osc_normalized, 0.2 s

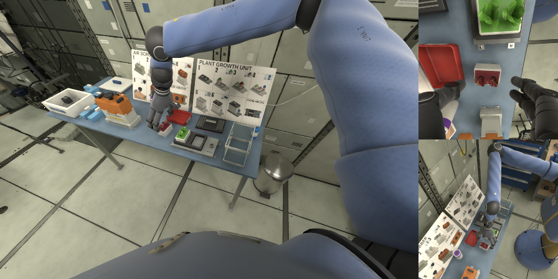R 665 220 91, 10 25 -96, -89 45 3, 93, tips 0 -58 176, 15 57 178, -15 58 178. Camera 133 -4 575, 64 -1 -77, -2 -100 0

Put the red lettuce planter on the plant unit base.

[0.018, 0.021, -0.152, 0.001, -0.006, -0.001, -0.09, 0.000, 0.016, 0.000, 0.000, -0.017, 0.000, 0.000, -0.018, 0.000]
